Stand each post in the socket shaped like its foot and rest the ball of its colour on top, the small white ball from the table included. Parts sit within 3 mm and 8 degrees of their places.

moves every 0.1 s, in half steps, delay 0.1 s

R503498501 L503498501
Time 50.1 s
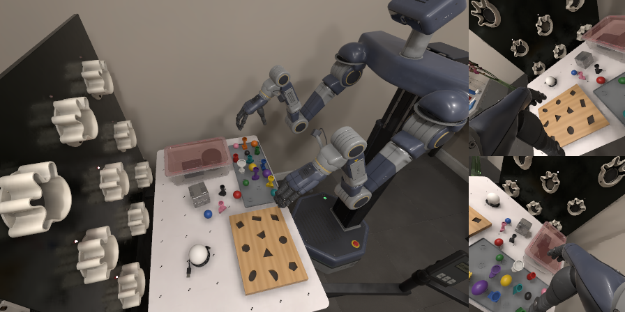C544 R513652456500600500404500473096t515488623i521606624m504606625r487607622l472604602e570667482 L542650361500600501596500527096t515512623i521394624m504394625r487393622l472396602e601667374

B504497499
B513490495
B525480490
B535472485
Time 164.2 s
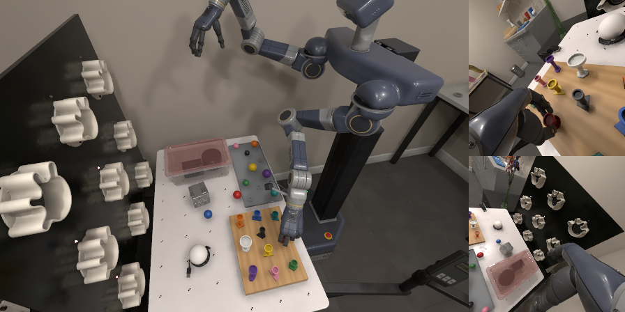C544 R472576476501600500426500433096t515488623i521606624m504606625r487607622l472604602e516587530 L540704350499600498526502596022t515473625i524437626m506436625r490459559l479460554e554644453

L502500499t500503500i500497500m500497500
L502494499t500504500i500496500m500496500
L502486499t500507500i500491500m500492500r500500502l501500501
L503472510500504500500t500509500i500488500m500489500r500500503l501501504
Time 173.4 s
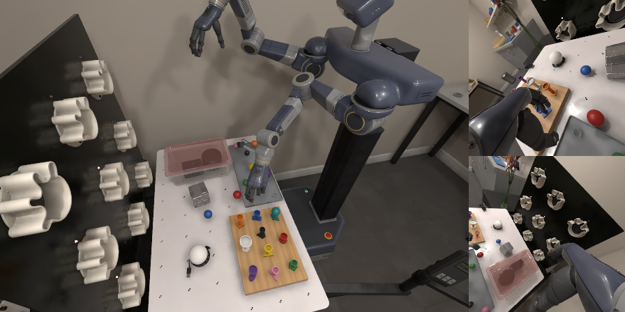C544 R472576476501600500426500433096t515488623i521606624m504606625r487607622l472604602e515587531 L510691394500600501533499594052t514486624i524420626m506420625r490460565l478460558e569617475

L437530547498470501500
L454538533500478500500
L476538518503486501500l501501501
L491532505503492501500
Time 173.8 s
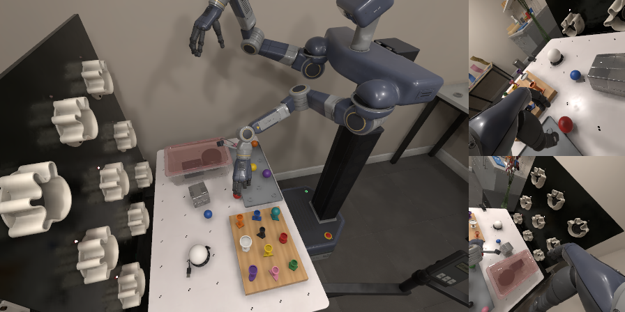C544 R472576476501600500426500433096t515488623i521606624m504606625r487607622l472604602e515587531 L496697404500600499512501599052t514486624i524420626m506419625r490459566l478460559e566628471

L500520500501496502500
L502508499
hold
hold
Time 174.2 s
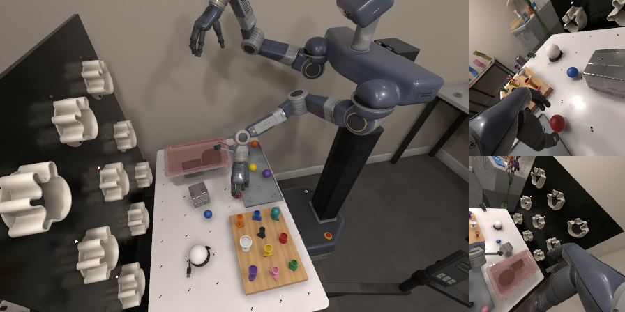C544 R472576476501600500426500433096t515488623i521606624m504606625r487607622l472604602e515587531 L495702405499600500507500600052t514486624i524420626m506419625r490460566l479461560e565631469

hold
L503520497e492502494
L505540496e493514490
L503542497
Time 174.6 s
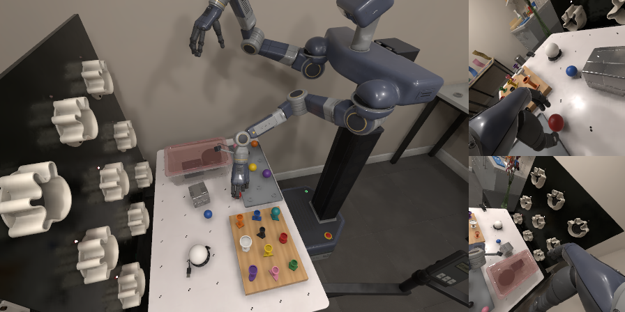C544 R472576476501600500426500433096t515488623i521606624m504606625r487607622l472604602e515587531 L495705405499600500508500600052t514486624i524420626m506419625r490460566l479461560e564631469

L502534499
L504524499
L504514499
hold
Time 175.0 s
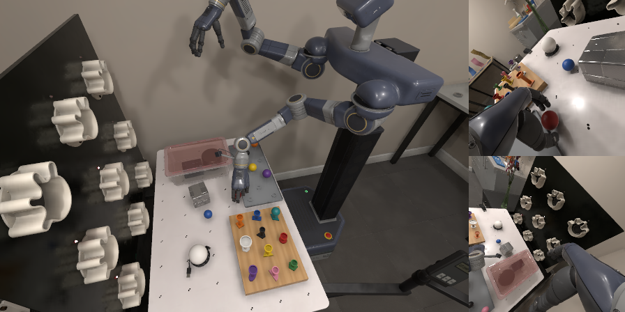C544 R472576476501600500426500433096t515488623i521606624m504606625r487607622l472604602e515587531 L495712405499600500508500600052t514486624i524420626m506419625r490460566l479461560e564636467

hold
hold
Lt501495500i500505500m500505500
hold
Lt500495500i500505500m500505500
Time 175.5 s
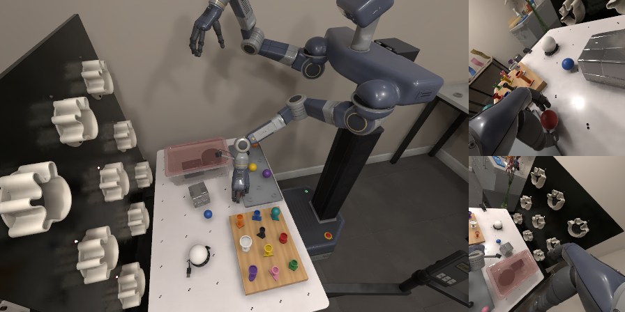C544 R472576476501600500426500433096t515488623i521606624m504606625r487607622l472604602e515587531 L495712405499600500508500600047t515484624i524422626m506422625r490460566l479461560e564636467

Lt500496500i500506500m500505500
Lt500496500m500505500
Lt500499500i500501500m500501500
Lt500496499i500502499m500501499r500500499l500500499
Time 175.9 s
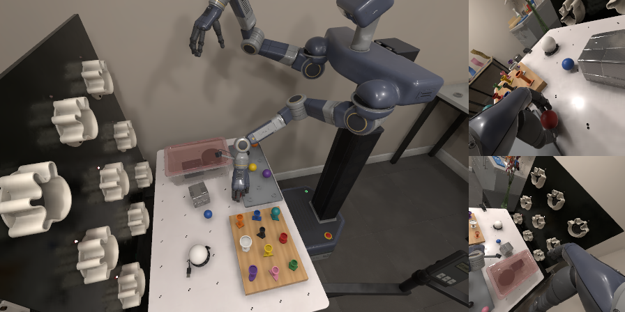C544 R472576476501600500426500433096t515488623i521606624m504606625r487607622l472604602e515587531 L495712405499600500508500600037t515480625i524428626m506428625r490460566l479461560e564636467

Lt500491498i499504499m500503499r500500497l500500497
L503488497t500492499l501500497
L505464496i499505499m500504499r500500497
L514438485t501493499m500505499r500500497l501499497e498466513
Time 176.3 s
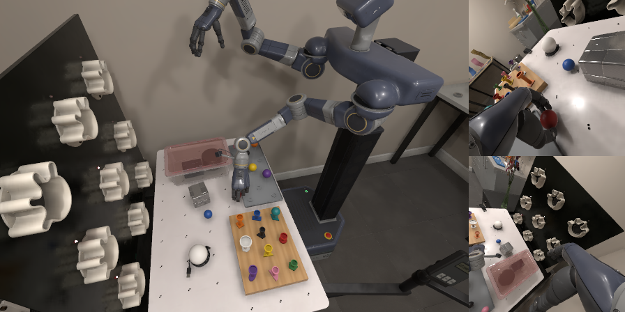C544 R472576476501600500426500433096t515488623i521606624m504606625r487607622l472604602e515587531 L495710405499600500508500600035t515478624i523429625m506428625r490460563l479461557e564636467

L530424468e499454517
L545426448r500500497l500500498e498452515
L555440435r500500497l500500498
L563454426
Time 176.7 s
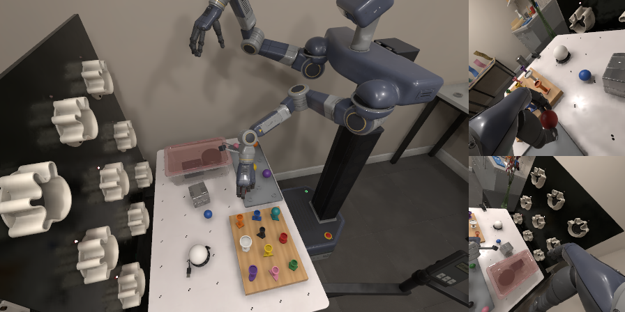C544 R472576476501600500426500433096t515488623i521606624m504606625r487607622l472604602e516587531 L502695397499600500508500600035t515479624i523429625m506429625r491460560l479461554e565627471

L567466420e484470497
L569474418t500492499i500504500r499499498l500499499e473470487
L571482417e464472478
L573490417
